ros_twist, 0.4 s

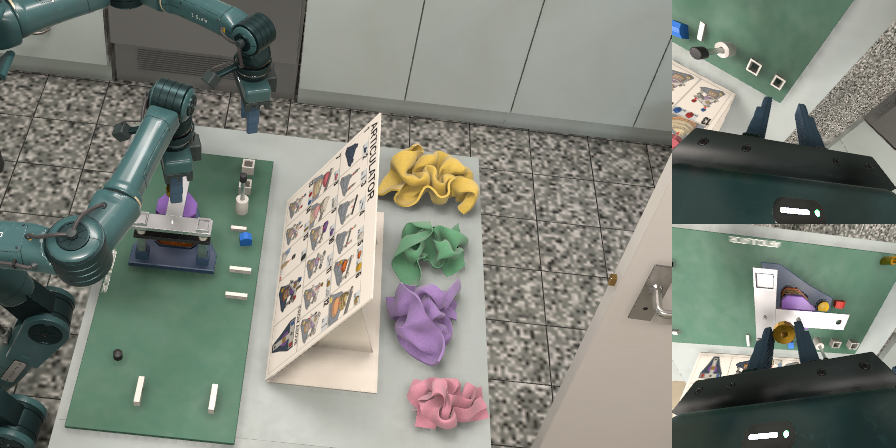R 450 31 175, 0 1 -100, -32 95 1, 29. L 556 266 136, 0 0 -100, -34 94 0, 34. Base. Camera 672 -1226 1543, 4 66 -75, 99 6 10

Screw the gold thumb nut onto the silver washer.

right_twist: {linear: {x: 0.003, y: 0.055, z: -0.015}, angular: {x: -0.01, y: 0.01, z: 0.42}}
right_gripper: {position: 0.000}
left_twist: {linear: {x: 0.000, y: 0.000, z: 0.000}, angular: {x: 0.00, y: 0.00, z: 0.00}}
left_gripper: {position: 0.034}
cmd_vel: {linear: {x: 0.000, y: 0.000}, angular: {z: 0.000}}
